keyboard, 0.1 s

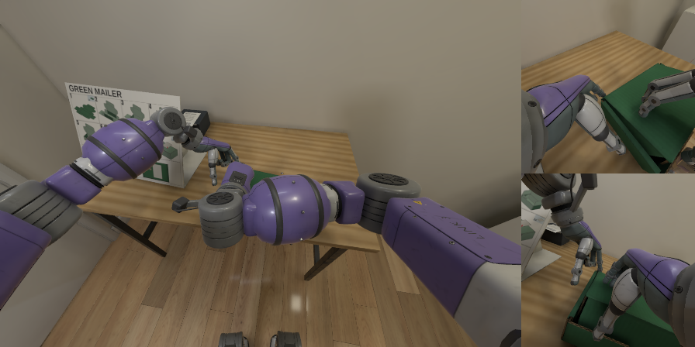R -75 398 295, -14 92 38, 27 -33 90, 73, tips 8 -24 117, 21 64 126, 4 64 125, -13 65 122. L -104 431 364, 29 84 -46, -59 -22 -78, 72, tips 15 12 123, 15 -106 124, 7 -43 74, -10 -40 66. Base. Head 0 50. Camera 1309, 0 76 64, 100 0 0

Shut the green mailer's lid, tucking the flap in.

R> f1 k1 x1 L> x1
